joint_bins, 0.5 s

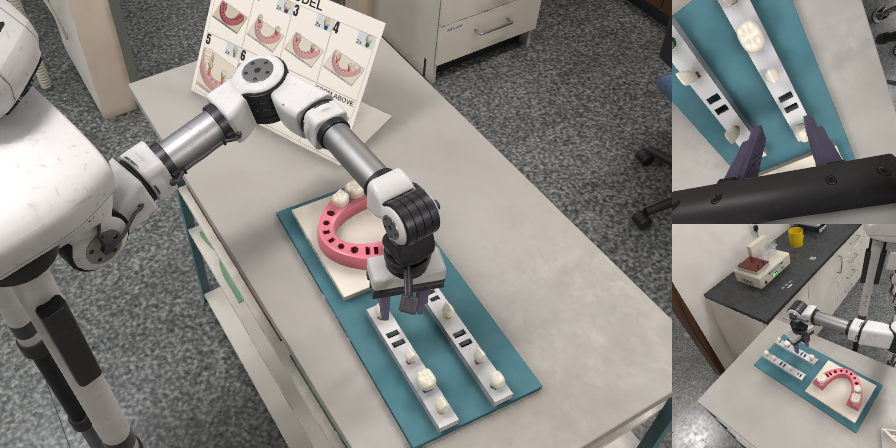R joints -2 103 87 103 77 90 21, 550 -384 99, 0 1 -100, -84 54 0, 47. Torso joints 634. Base. Camera -6 -826 1121, 45 48 -76, 72 -70 -1

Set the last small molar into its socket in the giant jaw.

176 128 140 91 128 124 75 108 128 128 128 128
